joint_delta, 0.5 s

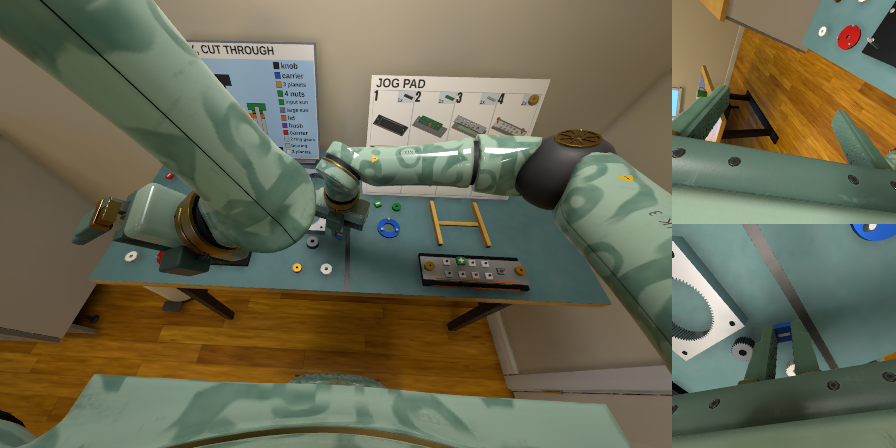R joints 89 8 -103 85 -125 88 72, 468 9 816, 0 1 -100, -32 -95 -1, 17. L joints 152 -1 -134 138 157 -105 139, 291 243 1047, 3 85 -53, 20 -52 -83, 110. Torso joints 288. Base. Camera 158 4 1311, 56 3 -83, 5 -100 0

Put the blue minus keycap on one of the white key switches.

R559693470708506490450483 L499500500500499501500500 B500500500
